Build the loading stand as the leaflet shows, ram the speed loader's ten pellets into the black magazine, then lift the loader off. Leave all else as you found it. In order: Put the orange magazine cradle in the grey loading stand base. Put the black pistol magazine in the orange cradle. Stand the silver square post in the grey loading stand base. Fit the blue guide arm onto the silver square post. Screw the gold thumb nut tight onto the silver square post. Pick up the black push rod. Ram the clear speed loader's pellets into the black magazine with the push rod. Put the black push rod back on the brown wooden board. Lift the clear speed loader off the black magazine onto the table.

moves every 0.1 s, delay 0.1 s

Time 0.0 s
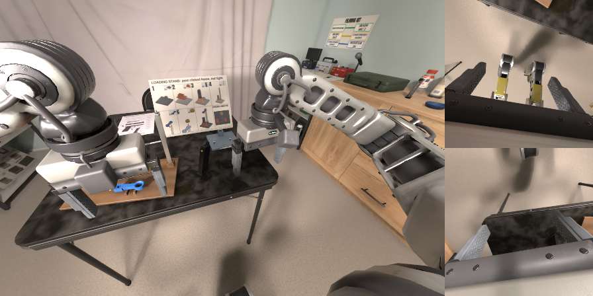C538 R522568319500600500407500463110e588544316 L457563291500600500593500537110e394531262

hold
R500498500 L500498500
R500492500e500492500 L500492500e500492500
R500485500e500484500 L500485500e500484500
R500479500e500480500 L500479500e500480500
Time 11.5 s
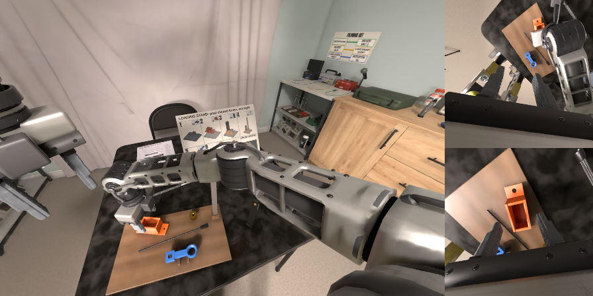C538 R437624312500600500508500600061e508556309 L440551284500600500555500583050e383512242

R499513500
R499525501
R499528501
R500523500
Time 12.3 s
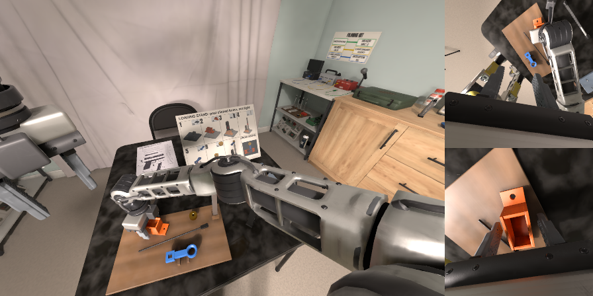C538 R437636312500600500508500600061e506561304 L440551284500600500555500583050e383512242

R500500500500500500460
R500500500500500500460
R500500500500500500490
R500499500500500500490
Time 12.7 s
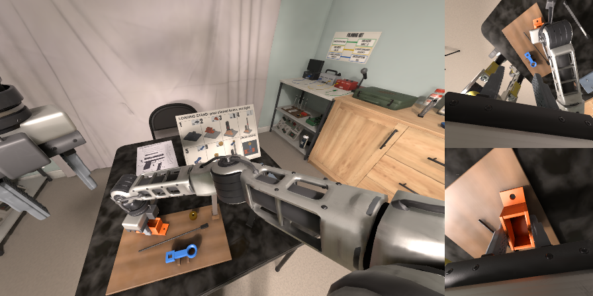C538 R437636312500600500508500600036e506561304 L440551284500600500555500583050e383512242

R500494500500500500490
R500489501
R500486500
R500486500
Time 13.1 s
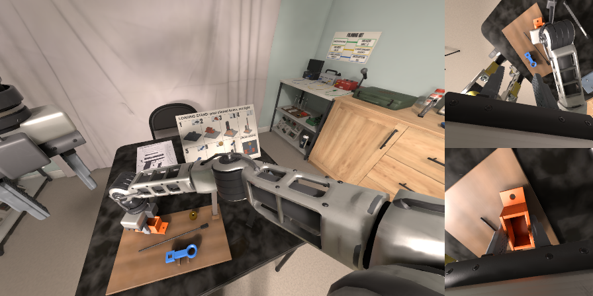C538 R437633312500600500508500600036e506560305 L440551284500600500555500583050e383512242

R500491500
hold
hold
hold
R502490504
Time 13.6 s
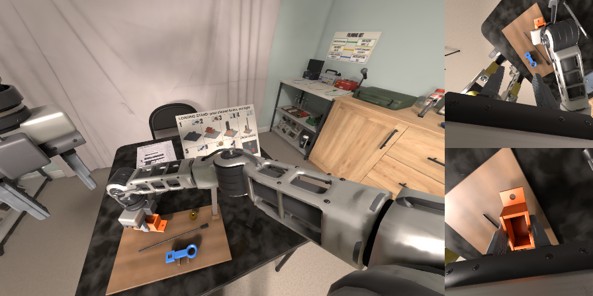C538 R437630312500600500508500600036e507558306 L440551284500600500555500583050e383512242

R505480509500499500500
R511476518500498500500
R517478527500497499500
R524480535499496500500
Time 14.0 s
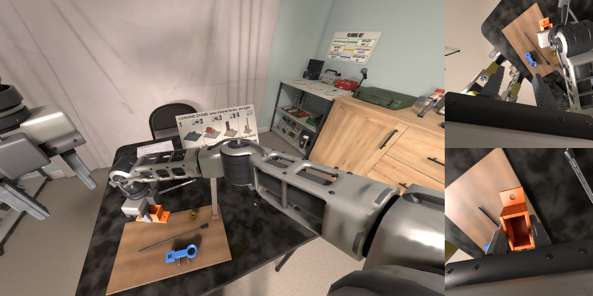C538 R441622318500600500505500600036e510555310 L440551284500600500555500583050e383512242

R530482540499495500500
R537485543500495500500
R542487543500494500500
R546490541500493500500
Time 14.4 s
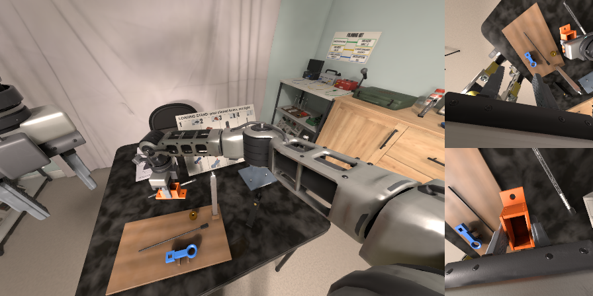C538 R455615336500600500498500600036e522550319 L440551284500600500555500583050e383512242

R548493539500493499500
R550496536500493499500
R552497534500492500500
R555499531500492500500
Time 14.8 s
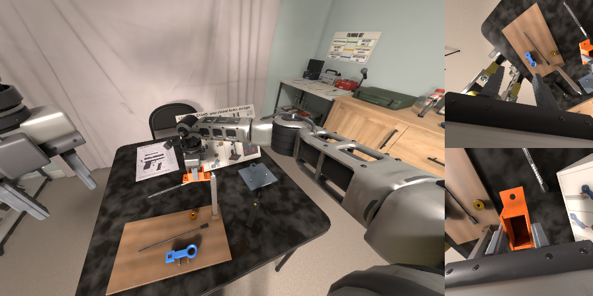C538 R477612353500600500486500599036e540547324 L440551284500600500555500583050e383512242

R557501527500493500500
R558503523500493499500
R558505520500493499500
R559508516500493500500
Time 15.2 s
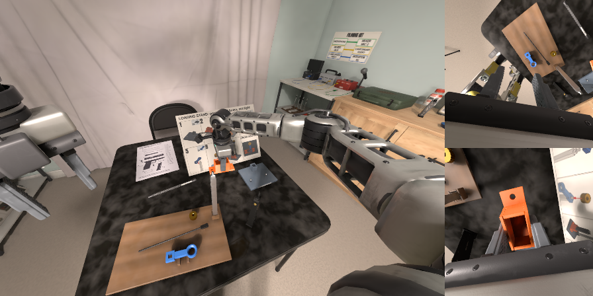C538 R502612365501600500475500597036e559546325 L440551284500600500555500583050e383512242

R560511512500493500500
R559513508500494500500
R555516505500495500500
R546519502500496500500
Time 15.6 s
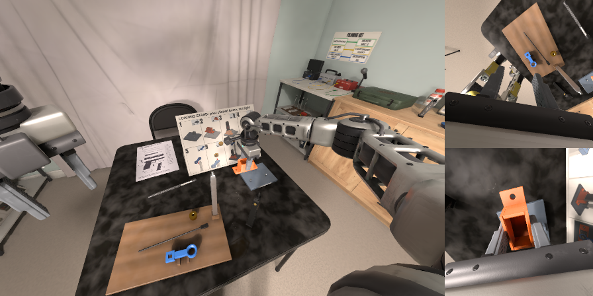C538 R528618370500600500465500594036e576546321 L440551284500600500555500583050e383512242

R537520500500497499500
R525521499500498499500
R514520499
R506512499
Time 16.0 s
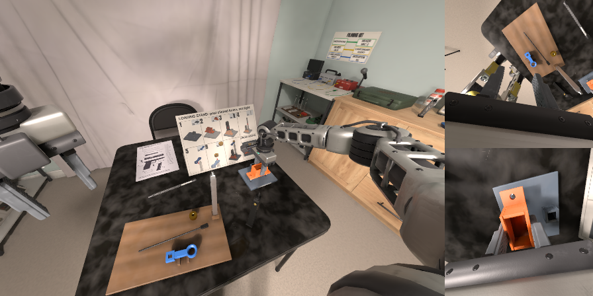C538 R542627370501600500461500592036e585549316 L440551284500600500555500583050e383512242

R502504500
hold
R500500500500499500500
hold
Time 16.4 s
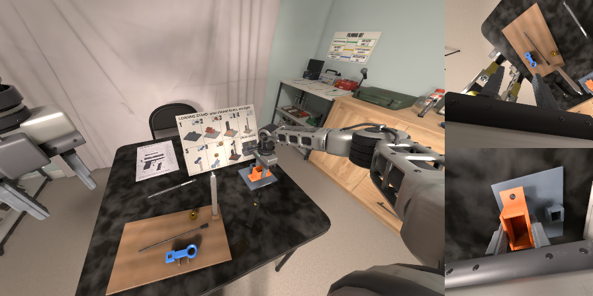C538 R544629370501600500461500592036e585550316 L440551284500600500555500583050e383512242

hold
R499503500500501501500
R498508501
R498510501500500501500
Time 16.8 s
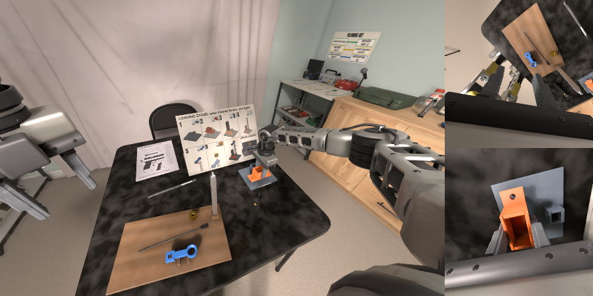C538 R543630370500600500461500592036e585550316 L440551284500600500555500583050e383512242

R499509501
R500510500
R500509500
hold
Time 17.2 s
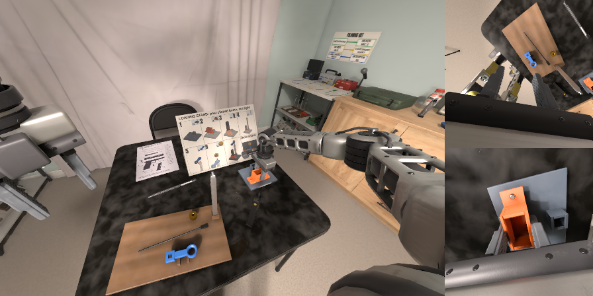C538 R543635370499600500461500592036e583552316 L440551284500600500555500583050e383512242

hold
hold
R500500500500500500526
hold
hold
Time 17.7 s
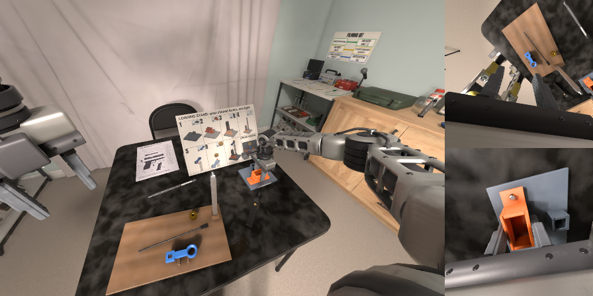C538 R543635370500600500461500592054e583553316 L440551284500600500555500583050e383512242

hold
R500492500
R500478500
R500464499500498501488
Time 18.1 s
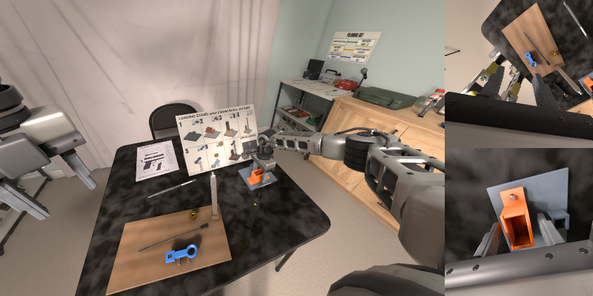C538 R543634370500600500461500592062e583552316 L440551284500600500555500583050e383512242

R499456497499495502500
R497453493498491503500
R495454486497487504500
R493458477496484505500
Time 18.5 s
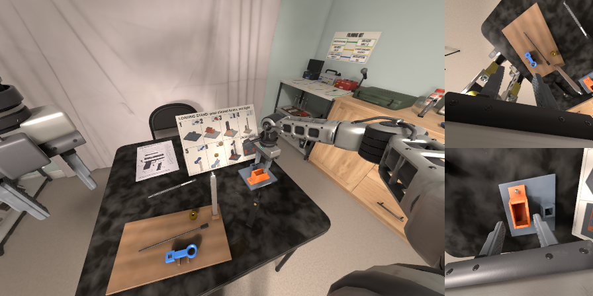C538 R542616368497600499454499589050e589545315 L440551284500600500555500583050e383512242

R491465468495483506500
R489474459495481506500
R487483450494479506500
R486494446493480506500
